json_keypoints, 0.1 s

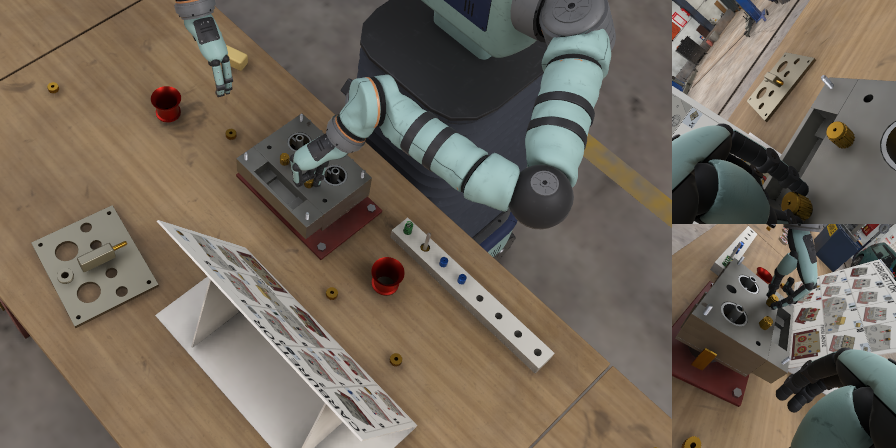R 475 -173 966, -1 1 -100, 36 93 0, 54, tips 13 6 105, 18 73 105, 3 72 105. L 478 64 916, 0 0 -100, -95 31 0, 0, tips 4 -30 105, 21 -48 106, 6 -38 58. Base. Camera 1048 630 2143, -38 -33 -86, -73 68 6
{"right": {"points": [476.0, -173.5, 1086.2, 462.2, -207.5, 966.1, 488.5, -138.2, 966.3], "thumb": [12.8, 5.7, 104.7], "index": [17.8, 72.5, 105.5], "middle": [3.0, 72.4, 104.9]}, "left": {"points": [477.8, 64.2, 1036.2, 468.1, 67.3, 916.2, 487.4, 61.0, 916.2], "thumb": [4.2, -29.8, 104.6], "index": [21.1, -47.6, 106.2], "middle": [5.6, -38.0, 57.9]}, "base": [0.0, 0.0, 0.000]}

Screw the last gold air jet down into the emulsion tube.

{"right": {"points": [476.3, -173.1, 1086.1, 462.4, -207.4, 966.0, 488.8, -137.8, 966.2], "thumb": [13.0, 5.8, 104.7], "index": [17.7, 72.9, 105.4], "middle": [3.1, 72.3, 104.8]}, "left": {"points": [478.6, 64.5, 1035.6, 468.0, 68.0, 915.6, 488.9, 61.1, 915.5], "thumb": [1.1, -28.4, 103.6], "index": [24.6, -50.0, 105.1], "middle": [5.6, -38.0, 57.3]}, "base": [-0.1, 0.0, 0.000]}
